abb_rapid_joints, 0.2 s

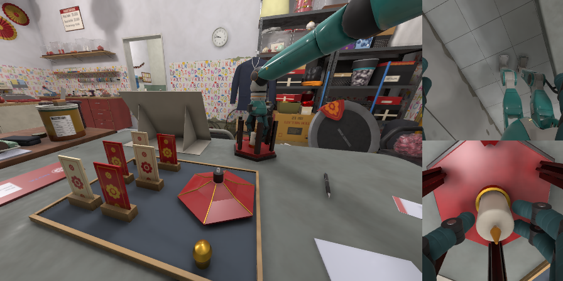R joints 72 93 -77 66 -70 70 10, 444 -624 84, -2 1 -100, -92 39 2, 38, tips 0 -27 145, 12 28 146, -12 28 146. L joints 109 80 -61 113 -69 102 -29, 426 236 332, 0 0 -100, 0 -100 0, 126, tips 0 75 145, 12 -74 147, -12 -74 147. Torso joints 434. Base. Head -46 20. Camera 168 -67 271, 66 -67 -34, -72 -70 0
T_ROB_R: MoveAbsJ [71.7,93.2,-76.9,66.1,-70.5,69.6,10.1], vmax, fine, tool0;
T_ROB_R: g_MoveTo 37.9;
T_ROB_R: Set_thumb [0.0,-27.2,145.4];
T_ROB_R: Set_index [11.5,27.9,146.3];
T_ROB_R: Set_middle [-11.5,27.7,146.1];
T_ROB_L: MoveAbsJ [109.1,79.9,-61.3,112.5,-69.0,102.5,-28.6], vmax, fine, tool0;
T_ROB_L: g_MoveTo 126.1;
T_ROB_L: Set_thumb [0.0,75.1,145.4];
T_ROB_L: Set_index [11.5,-74.1,146.5];
T_ROB_L: Set_middle [-11.5,-74.1,146.5];
Set_torso [433.9];
Set_base [0.0,0.0,0.0];
Set_head [-45.8,19.9];

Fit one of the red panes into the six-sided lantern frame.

T_ROB_R: MoveAbsJ [71.7,93.2,-76.9,66.0,-70.5,69.6,10.1], vmax, fine, tool0;
T_ROB_R: g_MoveTo 49.7;
T_ROB_R: Set_thumb [0.0,-33.1,145.8];
T_ROB_R: Set_index [11.5,33.0,146.5];
T_ROB_R: Set_middle [-11.5,32.8,146.3];
Set_base [0.1,-0.1,0.0];
